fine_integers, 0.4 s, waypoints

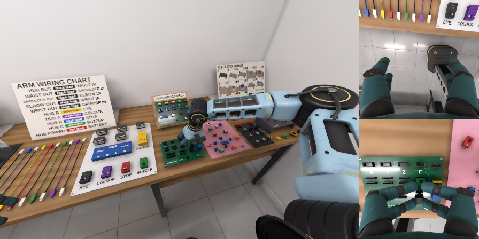R 471 -213 847, 21 -2 -98, -7 -100 0, 5, tips 19 -11 109, 19 10 109, -19 12 110, -19 -12 110. L 333 359 991, 0 0 -100, 0 -100 0, 112, tips 19 66 131, 19 -66 131, -19 -66 131, -19 66 131. Base. Camera 133 -29 1302, 72 -27 -63, -35 -94 0
47079,-21344,84718,31134,-1149,3294,484,1858,-1057,10921,1857,1047,10886,-1857,1221,11046,-1857,-1219,11022,33336,35949,99084,-31414,4,34,11170,1857,6610,13104,1857,-6607,13105,-1857,-6606,13105,-1857,6614,13102,0,0,0

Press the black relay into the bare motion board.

47018,-21313,84202,31152,-1271,3268,504,1859,-1071,10931,1857,1072,10904,-1857,724,10642,-1857,-818,10617,33319,35928,99095,-31411,4,15,11170,1857,6610,13104,1857,-6606,13105,-1857,-6606,13105,-1857,6614,13101,-3,-1,3
